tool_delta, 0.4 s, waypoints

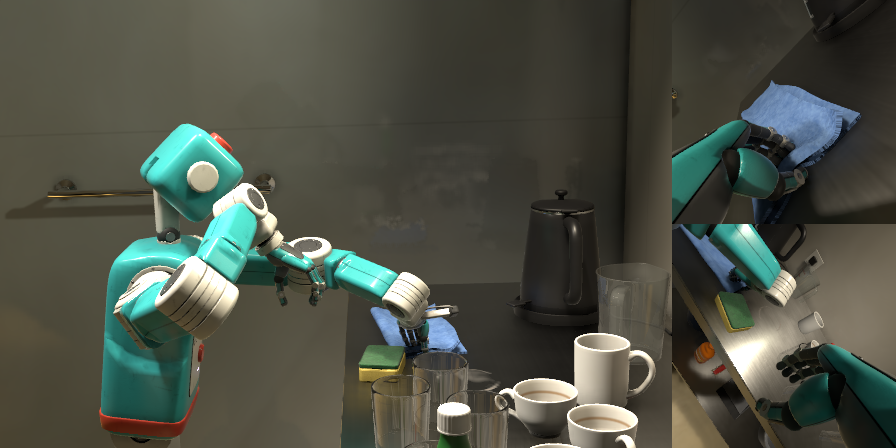R -69 393 1342, -1 100 0, 99 0 15, 31, tips 10 10 82, 13 51 83, 3 51 83, -8 52 80, -18 53 72. L 136 551 1557, 21 97 16, 1 16 -99, 17, tips 10 -17 82, 14 -43 83, 3 -44 82, -8 -44 80, -18 -43 72. Camera 564, -1 21 98, 100 3 0

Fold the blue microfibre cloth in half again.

R500500500t500499500i500500500m500501500r500500500l500499501 L498498503500500500483t500494500i500508500m500506501r500508500l500508500
